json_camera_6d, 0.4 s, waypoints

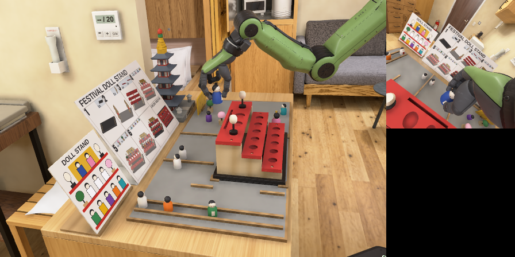R 73 -106 1045, 14 88 45, -97 3 23, 26, tips 15 26 124, 24 67 126, 6 67 125, -10 41 59. Base. Camera 592, -7 -89 -45
{"arm": {"position": [0.073, -0.106, 1.045], "rotation": [-0.188, 0.473, -0.861, -0.973, 0.031, 0.230], "gripper": 0.026, "thumb": [0.015, 0.026, 0.124], "index": [0.024, 0.067, 0.126], "middle": [0.006, 0.067, 0.125], "ring": [-0.010, 0.041, 0.059]}, "base": [0.000, 0.000, 0.000]}

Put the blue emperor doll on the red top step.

{"arm": {"position": [0.125, -0.062, 1.011], "rotation": [-0.013, 0.456, -0.890, -0.993, 0.102, 0.067], "gripper": 0.012, "thumb": [0.015, 0.032, 0.123], "index": [0.023, 0.063, 0.125], "middle": [0.006, 0.065, 0.125], "ring": [-0.010, 0.041, 0.061]}, "base": [0.000, 0.000, -0.001]}
